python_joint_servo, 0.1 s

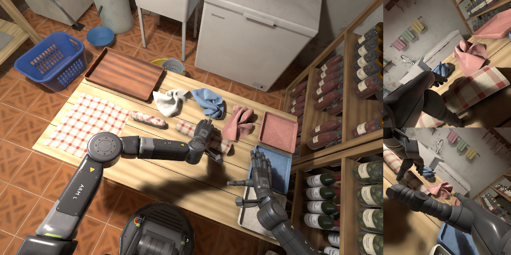R joints 96 70 -115 120 29 -41 72, 489 -275 72, 25 4 -97, 95 17 26, 96, tips 123 5 32, 27 143 97, 4 153 102, -18 145 97, -40 122 86. L joints 84 8 -106 76 31 -58 89, 612 -41 27, 26 -3 -97, -96 9 -26, 95, tips 15 8 124, 21 -101 126, 4 -102 125, -13 -102 122, -28 -101 104. Torso joints 329. Base. Camera 271 -4 858, 39 5 -92, 33 -94 9
right.servo_j([1.673, 1.219, -1.999, 2.092, 0.504, -0.714, 1.264])
right.gripper.move(0.096)
right.move_thumb(0.123, 0.005, 0.032)
right.move_index(0.027, 0.143, 0.097)
right.move_middle(0.004, 0.153, 0.102)
right.move_ring(-0.018, 0.145, 0.097)
right.move_little(-0.040, 0.122, 0.086)
left.servo_j([1.464, 0.143, -1.845, 1.320, 0.541, -1.017, 1.553])
left.gripper.move(0.095)
left.move_thumb(0.015, 0.008, 0.124)
left.move_index(0.021, -0.101, 0.126)
left.move_middle(0.004, -0.102, 0.125)
left.move_ring(-0.013, -0.102, 0.122)
left.move_little(-0.028, -0.101, 0.104)
torso.move(0.329)
base.move(0.000, 0.000, 0.000)

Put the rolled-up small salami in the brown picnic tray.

right.move_thumb(0.123, 0.005, 0.031)
right.move_ring(-0.017, 0.145, 0.097)
left.servo_j([1.465, 0.144, -1.845, 1.324, 0.540, -1.020, 1.553])
left.gripper.move(0.093)
left.move_thumb(0.015, 0.006, 0.124)
left.move_index(0.021, -0.100, 0.126)
left.move_middle(0.004, -0.100, 0.125)
left.move_ring(-0.013, -0.100, 0.122)
left.move_little(-0.027, -0.101, 0.104)
